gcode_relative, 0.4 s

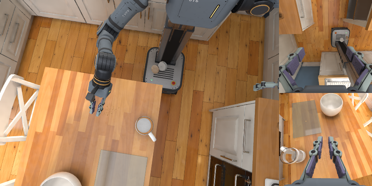R 596 -363 1313, 72 -17 -67, -23 -97 0, 16. L 402 337 1339, 0 0 -100, 0 -100 0, 106. Camera 625 -173 2062, -17 -3 -98, -16 99 0

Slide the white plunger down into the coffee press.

T1 G91 G1 X-0.3 Y10.8 Z2.4 A-0.1 B-3.5 C3.5 S36.6
T2 G91 G1 X-0.2 Y0.0 Z0.2 A0.0 B0.2 C0.0 S87.4
